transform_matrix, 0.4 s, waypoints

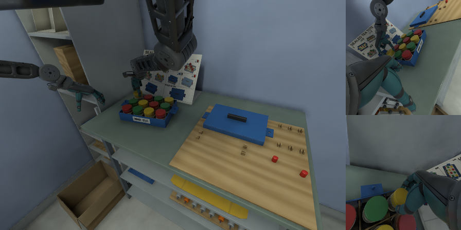R 520 91 92, 0 0 -100, 75 66 0, 47, tips 15 16 124, 24 78 125, 6 78 125, -10 43 55. L 303 246 114, 0 0 -100, -71 71 0, 96, tips 15 12 123, 21 -106 124, 4 -106 125, -13 -107 122. Base. Camera -242 -350 532, 77 23 -59, 26 -97 -5
right matrix: -0.662 0.749 -0.002 0.520 0.749 0.662 -0.002 0.091 0.000 -0.003 -1.000 0.092; gripper: 0.047; thumb: 0.015 0.016 0.124; index: 0.024 0.078 0.125; middle: 0.006 0.078 0.125; ring: -0.010 0.043 0.055
left matrix: -0.706 -0.708 0.000 0.303 -0.708 0.706 0.003 0.246 -0.002 0.002 -1.000 0.114; gripper: 0.096; thumb: 0.015 0.012 0.123; index: 0.021 -0.106 0.124; middle: 0.004 -0.106 0.125; ring: -0.013 -0.107 0.122
base: 0.000 0.000 0.000

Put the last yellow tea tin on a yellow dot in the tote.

right matrix: -0.662 0.749 -0.001 0.520 0.749 0.662 -0.001 0.091 0.000 -0.001 -1.000 0.074; gripper: 0.033; thumb: 0.016 0.031 0.122; index: 0.024 0.070 0.125; middle: 0.006 0.070 0.124
